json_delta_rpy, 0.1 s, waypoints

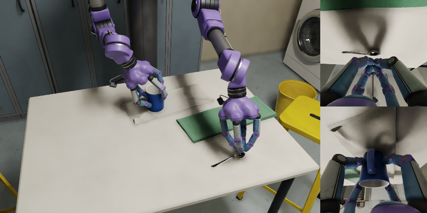R 476 -97 66, 9 49 -87, -59 73 35, 75, tips 0 -46 178, 49 0 178, 0 49 178, -47 0 177. L 838 100 57, 44 2 -90, -67 67 -31, 4, tips 0 12 178, 12 1 179, 2 -11 179, -11 -1 179. Camera 1371 -391 769, -73 26 -63, 33 94 1

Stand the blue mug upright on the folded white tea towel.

{"right": {"position": {"x": -0.2, "y": 0.0, "z": 0.7}, "grip": 0.31, "thumb": {"thumb_x": 0.5, "thumb_y": 9.5, "thumb_z": -3.0}, "index": {"index_x": -15.0, "index_y": -0.5, "index_z": -5.0}, "middle": {"middle_x": -1.5, "middle_y": -14.0, "middle_z": -4.0}, "ring": {"ring_x": 13.0, "ring_y": 1.5, "ring_z": -4.0}}, "left": {"position": {"x": 0.4, "y": 0.5, "z": 0.6}, "grip": 0.00, "thumb": {"thumb_x": 0.0, "thumb_y": -0.8, "thumb_z": -0.6}, "index": {"index_x": -4.2, "index_y": 0.1, "index_z": -2.2}, "middle": {"middle_x": 0.6, "middle_y": 4.2, "middle_z": -2.3}, "ring": {"ring_x": 2.8, "ring_y": -1.1, "ring_z": -2.6}}}
